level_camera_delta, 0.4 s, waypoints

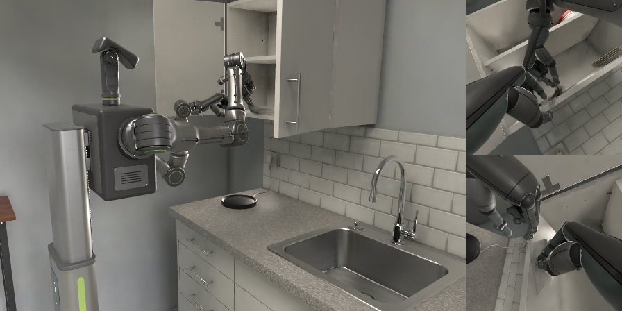R 81 102 1778, 51 84 15, -16 -7 98, 0, tips 16 46 149, 22 60 149, 8 53 75, -12 51 66, -26 50 60. L 3 144 1788, 81 53 26, -50 85 -16, 16, tips 18 -32 148, 18 -80 150, 7 -52 88, -12 -48 79, -26 -47 71. Camera 1530, 0 20 98, 100 0 0

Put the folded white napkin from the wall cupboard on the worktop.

R489511483500501508500t503516495i501484494m500500500r500500500l500500500 L500500500500500500499t500500500i500500500m500500500r499500500l501500500
